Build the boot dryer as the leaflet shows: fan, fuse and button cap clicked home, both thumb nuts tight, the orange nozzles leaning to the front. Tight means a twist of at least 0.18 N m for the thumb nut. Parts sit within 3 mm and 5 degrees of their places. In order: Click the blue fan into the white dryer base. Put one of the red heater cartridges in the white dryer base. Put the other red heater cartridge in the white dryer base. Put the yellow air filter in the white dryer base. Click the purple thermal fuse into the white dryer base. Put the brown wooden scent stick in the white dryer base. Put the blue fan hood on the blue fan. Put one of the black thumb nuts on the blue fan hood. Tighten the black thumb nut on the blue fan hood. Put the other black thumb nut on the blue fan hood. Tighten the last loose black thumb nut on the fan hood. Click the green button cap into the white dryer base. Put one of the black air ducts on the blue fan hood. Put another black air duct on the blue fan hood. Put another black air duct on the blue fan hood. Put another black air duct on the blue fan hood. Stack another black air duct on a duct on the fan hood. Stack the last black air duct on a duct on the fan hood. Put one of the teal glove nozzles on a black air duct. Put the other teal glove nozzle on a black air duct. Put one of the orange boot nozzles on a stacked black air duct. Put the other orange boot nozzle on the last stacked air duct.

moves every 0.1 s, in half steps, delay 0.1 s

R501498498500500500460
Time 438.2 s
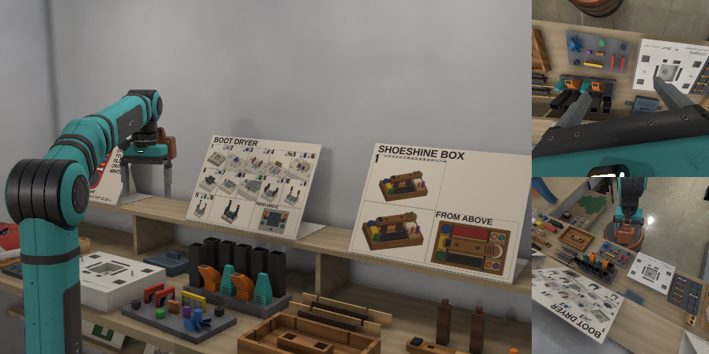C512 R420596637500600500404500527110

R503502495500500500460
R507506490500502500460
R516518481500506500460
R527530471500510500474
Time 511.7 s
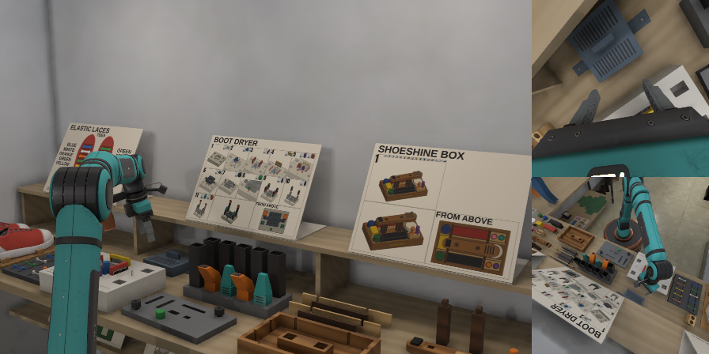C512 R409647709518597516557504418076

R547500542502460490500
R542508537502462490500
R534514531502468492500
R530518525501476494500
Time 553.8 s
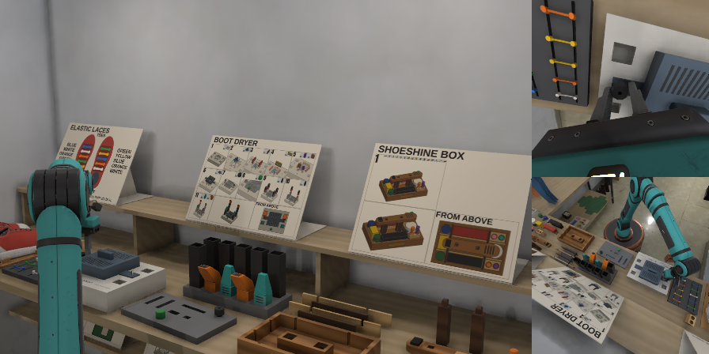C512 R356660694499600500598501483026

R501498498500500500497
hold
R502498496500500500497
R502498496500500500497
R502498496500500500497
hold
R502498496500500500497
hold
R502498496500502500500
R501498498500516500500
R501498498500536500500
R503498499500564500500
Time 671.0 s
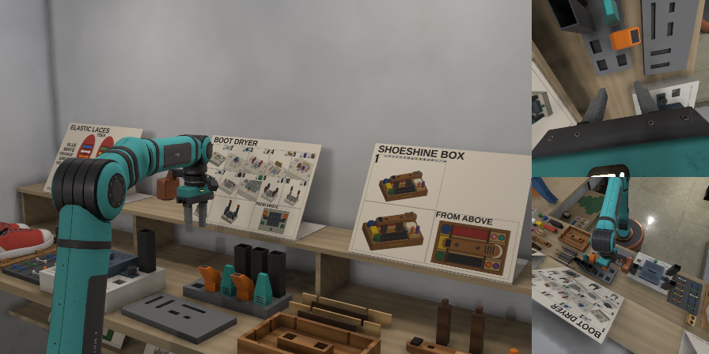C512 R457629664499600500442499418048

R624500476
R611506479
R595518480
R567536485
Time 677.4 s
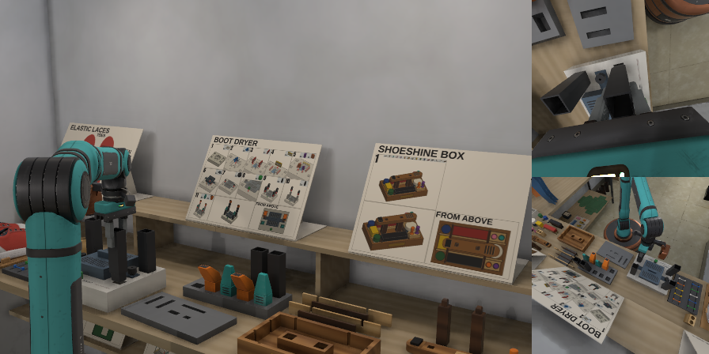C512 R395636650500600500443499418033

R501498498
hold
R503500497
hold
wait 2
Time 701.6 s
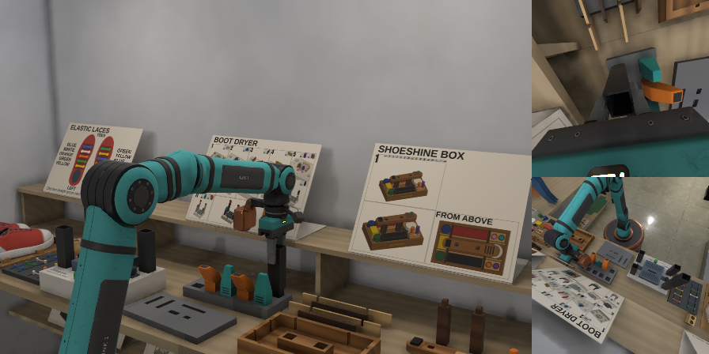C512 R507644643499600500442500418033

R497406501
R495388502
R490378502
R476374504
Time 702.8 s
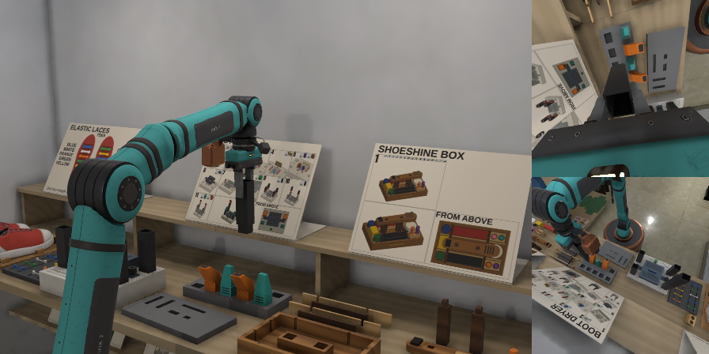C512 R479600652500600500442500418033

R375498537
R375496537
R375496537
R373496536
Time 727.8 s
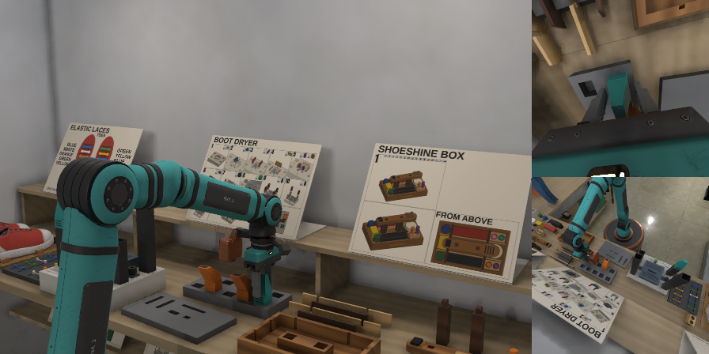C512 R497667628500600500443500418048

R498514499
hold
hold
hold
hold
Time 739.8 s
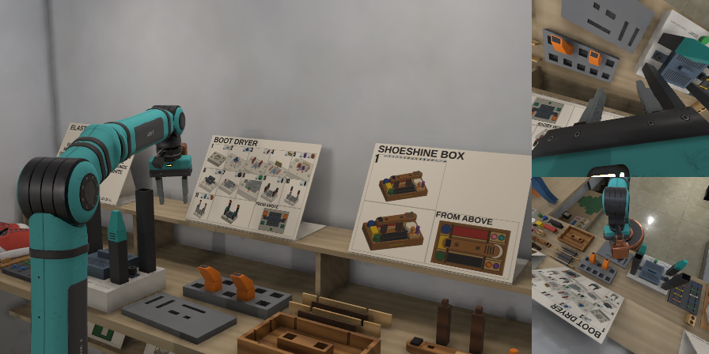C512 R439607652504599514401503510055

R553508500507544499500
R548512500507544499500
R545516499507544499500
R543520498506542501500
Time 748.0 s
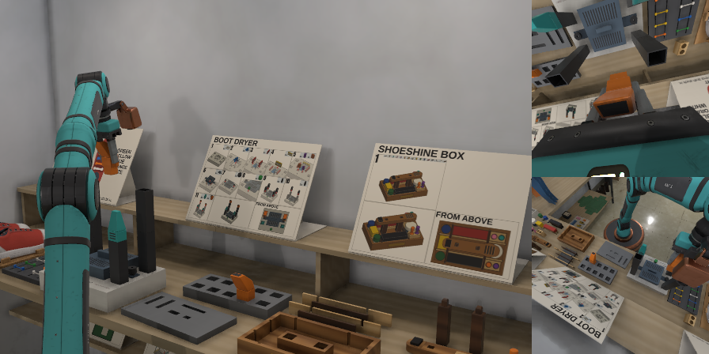C512 R374585699513598517418501557039

R411508545
R431518534
R461522517
R482520505
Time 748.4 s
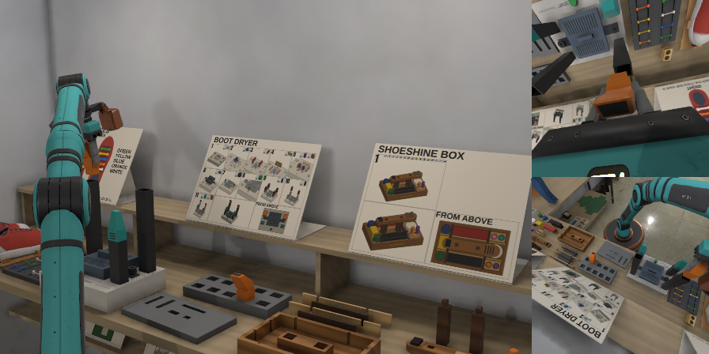C512 R362588706512598517418501557039

R496512498
hold
hold
hold
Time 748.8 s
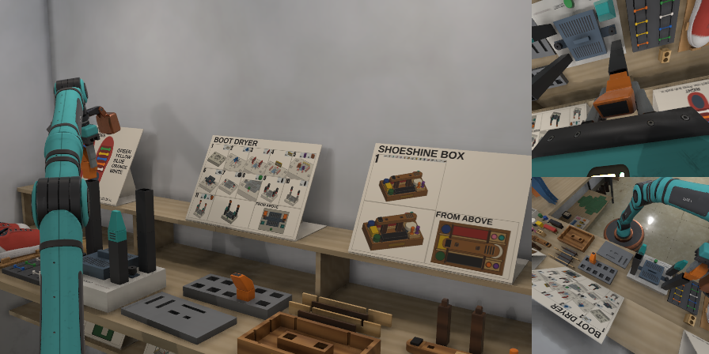C512 R362590706512598517418500557039

hold
hold
hold
R503496497
R504496495
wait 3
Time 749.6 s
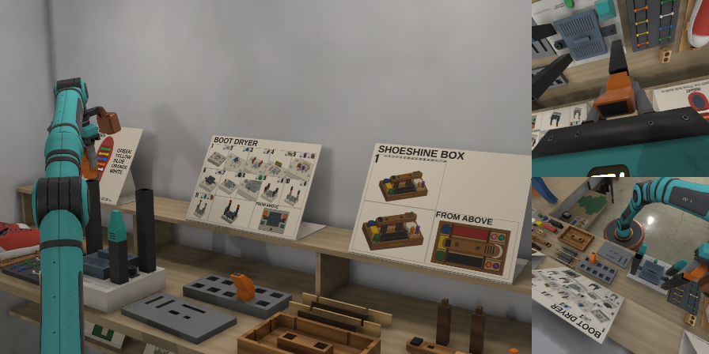C512 R362589706512598517418500557039

hold
R502500496
R502504496
R502508496
R501510498
R501512498500498500500
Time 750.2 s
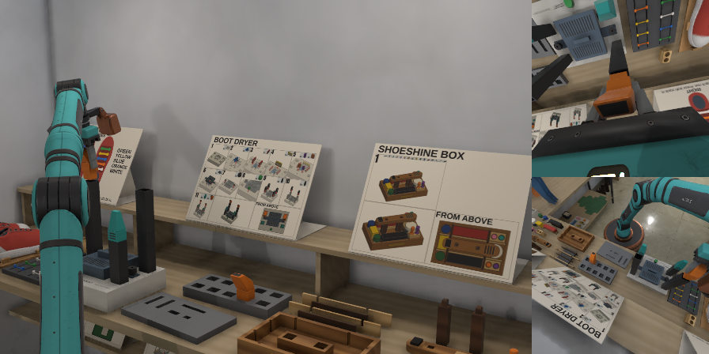C512 R362591705512598517418500557039

R501512498
R502512496
R502510496
R502506496
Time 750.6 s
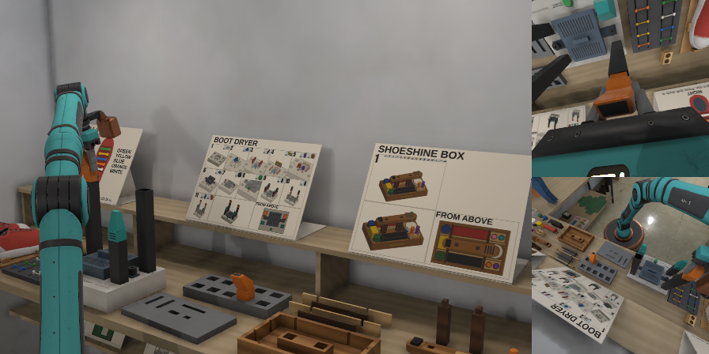C512 R362594706512598517418500557039

hold
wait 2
R502502496
R501506498
R501510498
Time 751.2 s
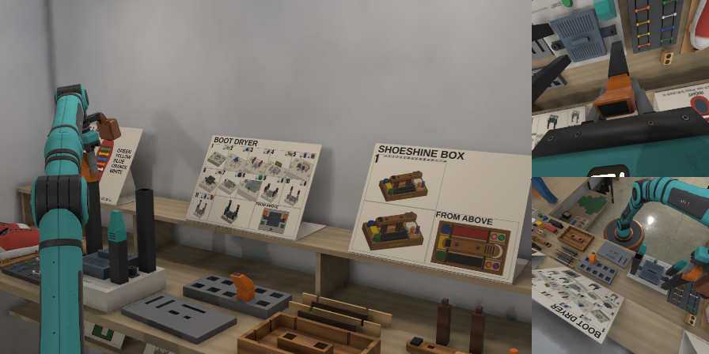C512 R362595706512598517418500557039

R501512498
R502512496
R502510496
R502506496
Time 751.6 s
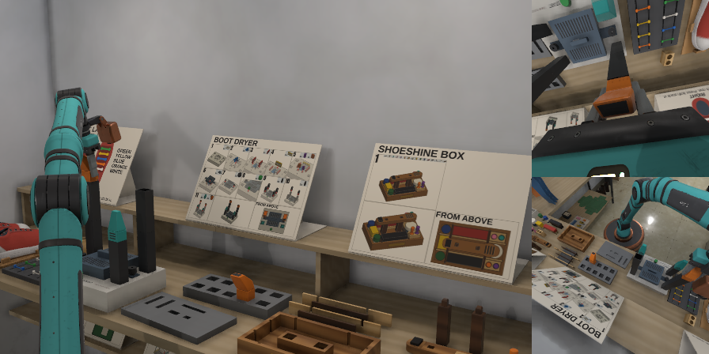C512 R362598706512598517418500557039

hold
hold
hold
R503500499500500500516
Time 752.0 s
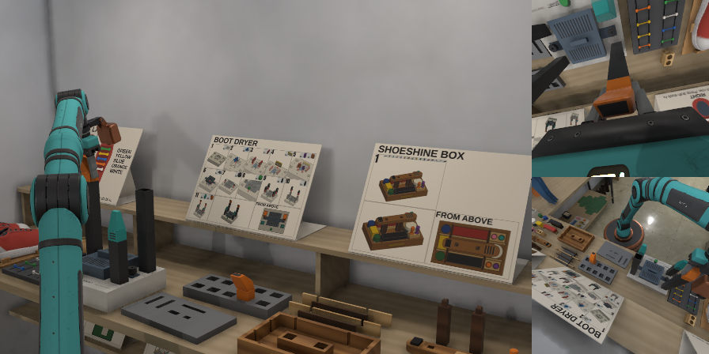C512 R362598706512598517418500557040

hold
hold
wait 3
R501490498
R503480499
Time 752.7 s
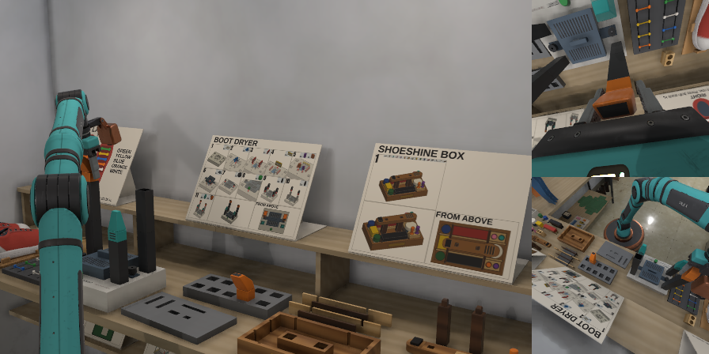C512 R362598706512598517418500557055

R507462503
R510446507
R511434510
R511432510
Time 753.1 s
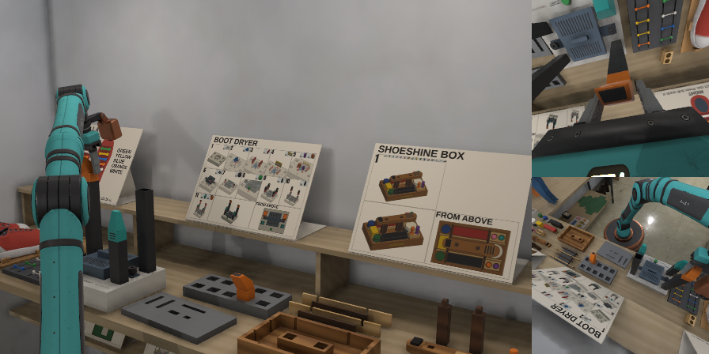C512 R363592707512598517418500557055

R514428504
R520428494
R548446474
R579470453
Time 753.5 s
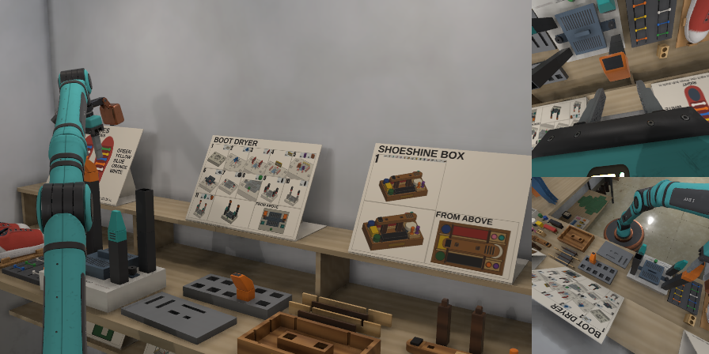C512 R366579707512598517418500557055

R605486436
R612490430
R610496434
R609498436
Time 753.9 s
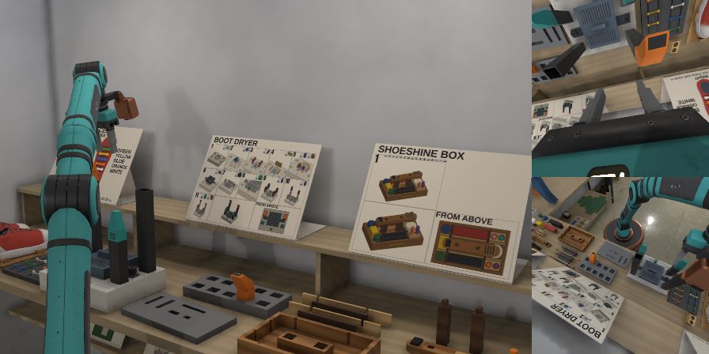C512 R385577696512598517418500557055

R610498434
R611496432
R612496430
R611496432
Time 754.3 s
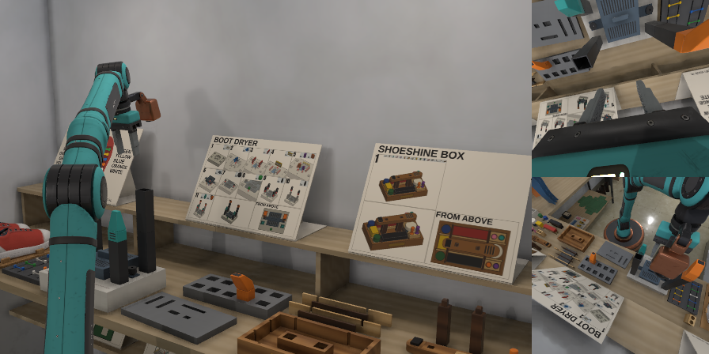C512 R402577687512598517418500557055

R611496432
R611496432
R611496432
R612498430
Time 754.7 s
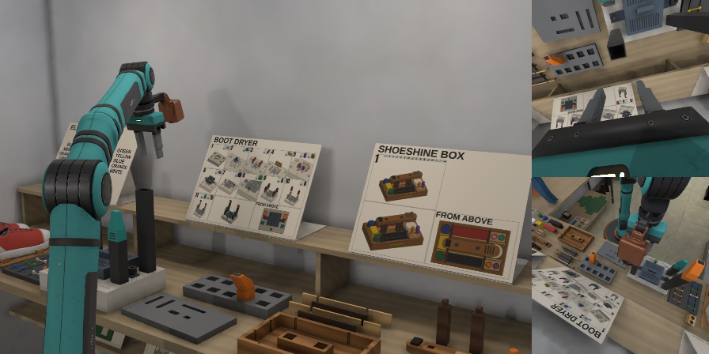C512 R424577674511598517418500557055

R611498432501502498500
R611500432
R611500432
R610502434
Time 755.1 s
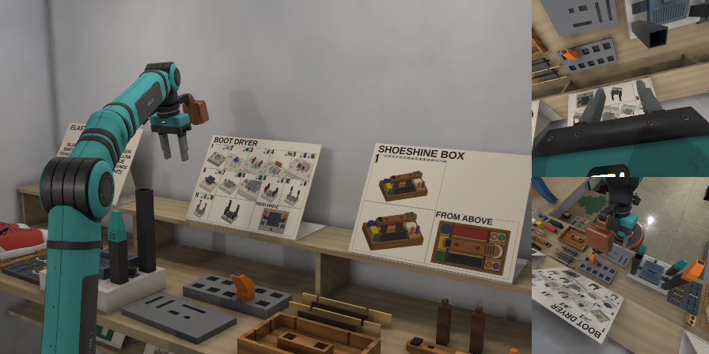C512 R443578662512598517418500557055

R609508436
R605518436498500499500
R602530437
R597540439
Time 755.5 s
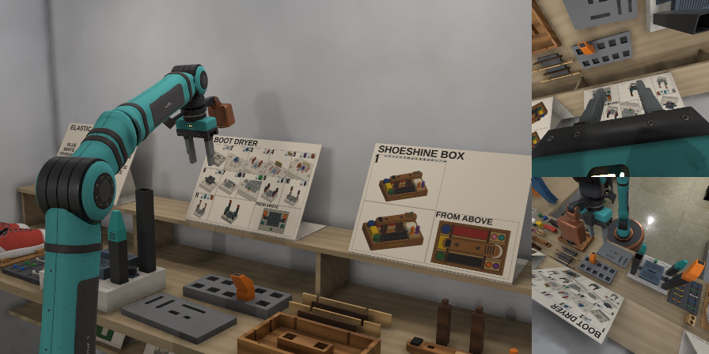C512 R462581651512598517418500557055

R584548446
R569550455
R552550464
R541552473
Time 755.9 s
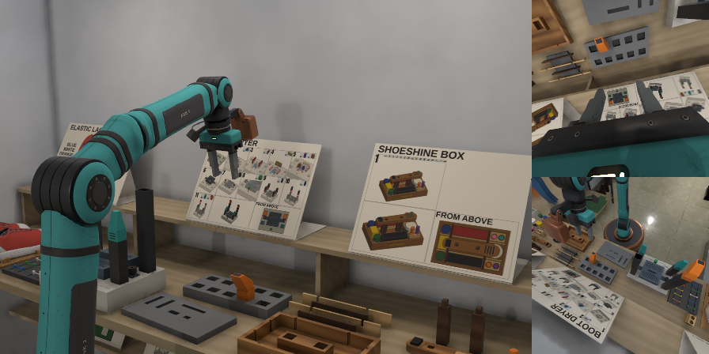C512 R475589643512598517418500557055

R534554478
R531554481
R525556483
R521560483
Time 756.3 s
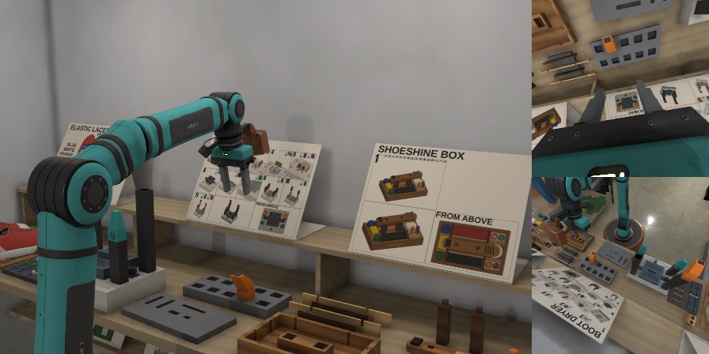C512 R481599640512598517418500557055

R516562485
R514564489
R510564492
R507564494
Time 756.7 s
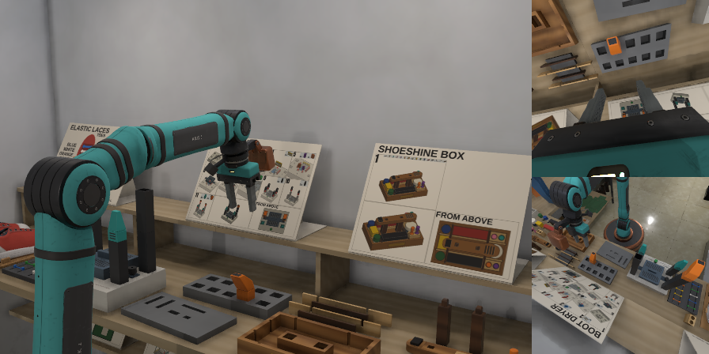C512 R485610638512598517418500557055

R504564495
R502564496
R499566497
R497566497
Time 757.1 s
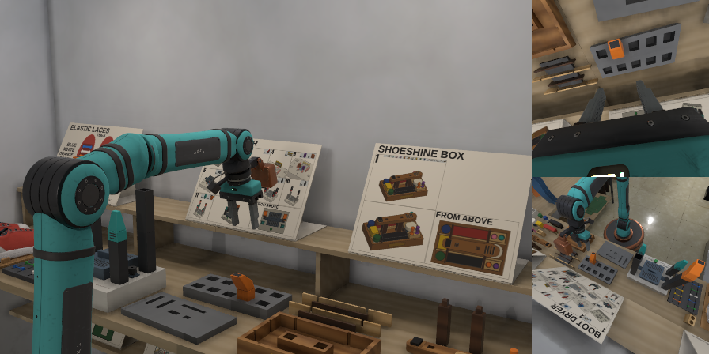C512 R486622637512598517418500557055

R499566497
R499566497
R500566500
R496566498
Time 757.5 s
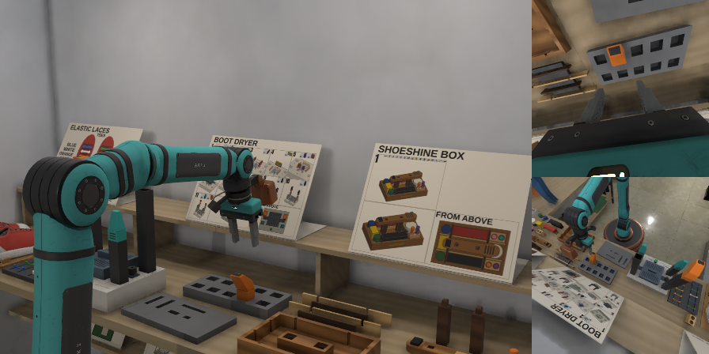C512 R486634637512598517418500557055

R498564499
R499566497
R499568497
R498568499
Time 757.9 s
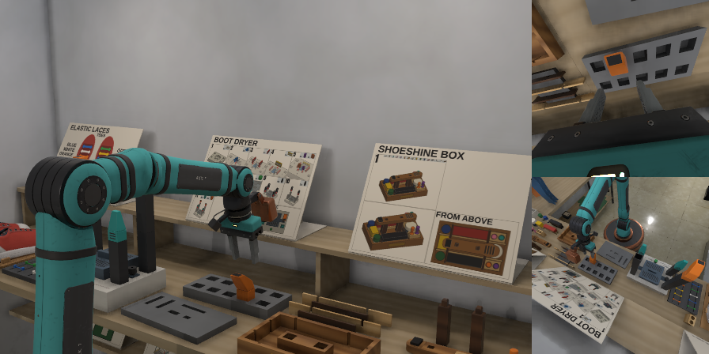C512 R486647637512598517418500557055

R496566498
R498566499
R499564497
R499560497
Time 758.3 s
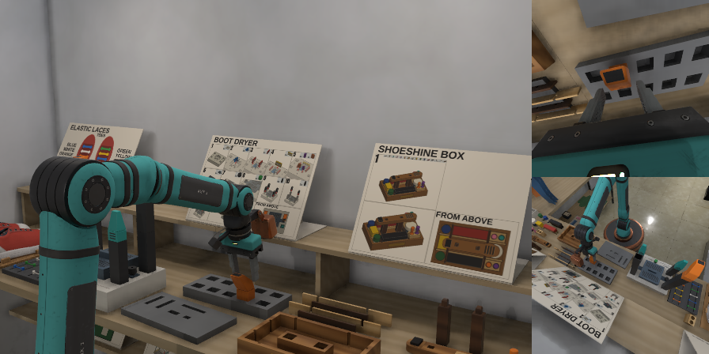C512 R486659637512598517418500557055

R499548497
R498534499
R498516499
hold
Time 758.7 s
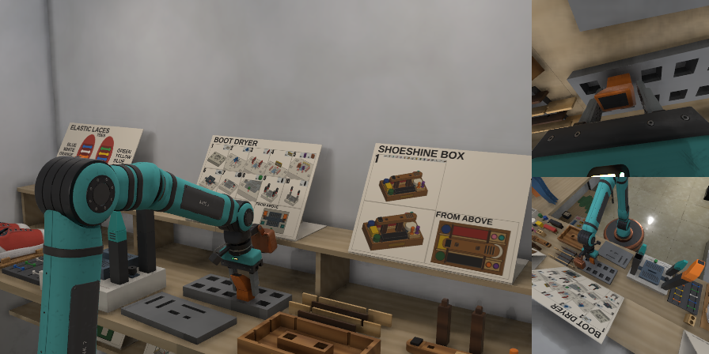C512 R486668637512598517418500557055

hold
hold
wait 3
R496498500
hold
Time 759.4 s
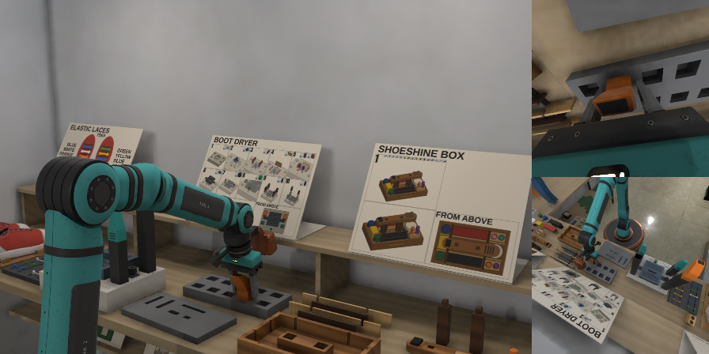C512 R486668637512598517418500557055

hold
R498498499
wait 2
R498498499500500500460
R501498498500500500460
R501498498500500500460
